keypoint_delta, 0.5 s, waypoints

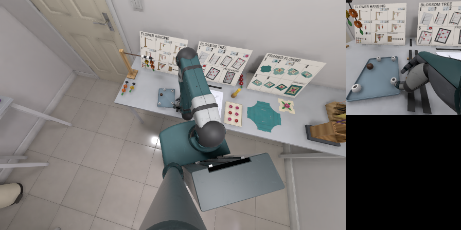R 22 867 451, -58 75 31, 47 0 88, 16, tips 15 25 124, 15 69 125, 6 43 74. Base. Camera 915, 0 93 36, 100 0 0

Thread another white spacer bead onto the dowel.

R480527513500500497493500490t500500500i500500500m500500500 B500500500
